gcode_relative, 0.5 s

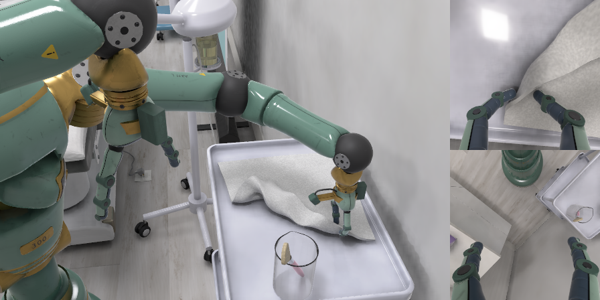R 358 11 1224, 0 0 -100, 0 100 0, 83, tips 0 -50 96, 0 49 97. L 416 410 876, 1 0 -100, -74 67 -1, 17, tips 0 14 96, 0 -14 96. Camera 652 -213 1535, -51 62 -60, 78 63 -1

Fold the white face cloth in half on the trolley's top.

T2 G91 G1 X0.0 Y0.2 Z6.7 A0.0 B0.0 C0.0 S28.2
